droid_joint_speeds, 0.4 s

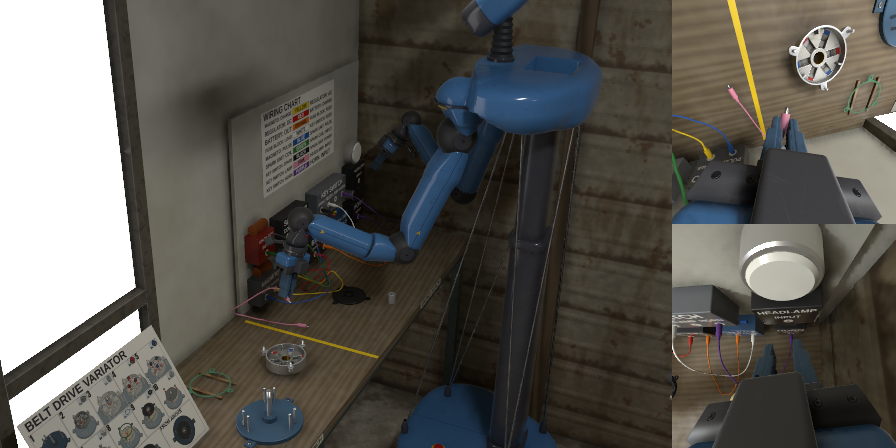R joints 19 11 125 16 -103 -19, 541 -315 275, 57 8 -82, 14 -99 0, 26. L joints 36 17 100 -6 -104 126, 464 520 165, 12 21 -97, 26 94 23, 10. Torso joints 763. Base. Camera -502 2209 1256, 39 -82 -41, -90 -43 1

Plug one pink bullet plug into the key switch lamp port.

[0.00, 0.00, 0.00, 0.00, 0.00, 0.00, 0.72, 0.07, -0.08, 0.36, 0.05, 0.07, -0.63, 1.00, 0.000, 0.000, 0.000, 0.000]
